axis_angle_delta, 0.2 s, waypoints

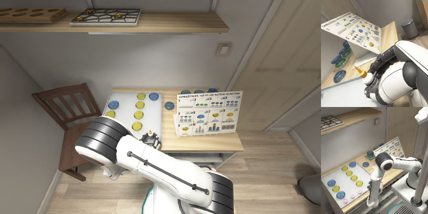R 408 219 51, 92 -16 -36, -18 -98 0, 28, tips 21 39 177, 34 87 179, 9 89 178, -14 58 84, -30 58 76. Base. Head 0 50. Camera 17 159 828, 64 0 -77, 0 -100 0

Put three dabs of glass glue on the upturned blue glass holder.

position: -0.1 0.0 1.3; gripper: 1.4; thumb: 0.1 0.7 -0.1; index: -0.1 -0.4 -0.2; middle: 0.0 -0.2 -0.1; ring: -0.1 0.2 -0.1; little: 0.1 0.0 0.1
base: 0.0 0.0 0.0
